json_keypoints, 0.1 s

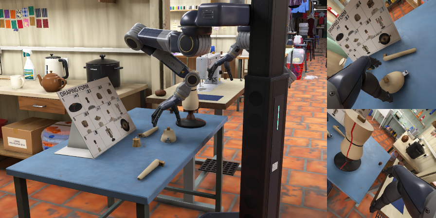R 330 -331 221, 0 0 -100, 86 50 0, 96, tips 15 -12 123, 21 106 124, 4 106 125, -13 106 122, -28 105 102. L 281 157 77, 0 0 -100, -75 -66 0, 96, tips 15 10 124, 21 -103 125, 4 -104 125, -13 -104 122, -28 -103 103. Base. Camera -770 1260 520, 68 -70 -24, -72 -69 -1
{"right": {"points": [330.3, -331.8, 340.7, 279.9, -360.4, 220.6, 380.3, -302.1, 220.7], "thumb": [15.0, -12.0, 123.0], "index": [21.2, 105.9, 124.1], "middle": [3.8, 106.3, 125.3], "ring": [-12.8, 106.4, 121.6], "little": [-28.1, 104.8, 102.0]}, "left": {"points": [281.0, 157.4, 197.1, 237.0, 118.8, 77.3, 324.5, 195.0, 76.8], "thumb": [14.7, 9.5, 123.5], "index": [20.7, -103.3, 125.0], "middle": [4.2, -104.2, 125.4], "ring": [-12.8, -104.2, 122.0], "little": [-27.8, -103.0, 103.0]}, "base": [0.0, 0.0, 0.000]}

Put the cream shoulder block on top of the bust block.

{"right": {"points": [330.4, -331.9, 340.5, 280.1, -360.4, 220.5, 380.4, -302.2, 220.6], "thumb": [15.0, -11.7, 123.6], "index": [21.0, 105.7, 124.8], "middle": [3.8, 106.4, 125.3], "ring": [-12.8, 106.5, 121.5], "little": [-28.1, 105.0, 102.1]}, "left": {"points": [279.8, 154.4, 173.6, 236.7, 116.0, 53.5, 323.7, 192.6, 53.7], "thumb": [14.8, 9.6, 123.5], "index": [20.6, -103.1, 125.0], "middle": [4.1, -104.0, 125.5], "ring": [-12.8, -104.1, 122.1], "little": [-27.8, -103.3, 103.2]}, "base": [0.1, 0.1, 0.000]}
